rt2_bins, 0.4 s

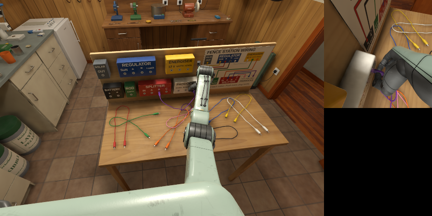R 324 770 97, -46 44 -77, 86 0 -52, 0, tips 23 44 127, 25 66 129, 8 54 76, -13 51 68. Base. Head 83 48. Camera 39 77 743, 8 66 -74, 99 -12 0

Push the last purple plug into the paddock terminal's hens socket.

0 128 124 128 128 128 128 254 128 128 128 128 128 128 128 128 128 128 128 128 128 128 128 128 128
